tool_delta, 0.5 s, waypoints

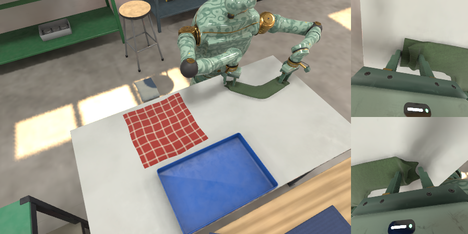R 299 973 922, 6 100 -3, -91 7 42, 46. L 640 976 944, -5 100 -4, -85 -7 -52, 46. Base. Camera 992, -3 82 57, 100 4 0

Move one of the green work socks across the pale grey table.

R500501507500500500500 L499499509499500500500 B500500500
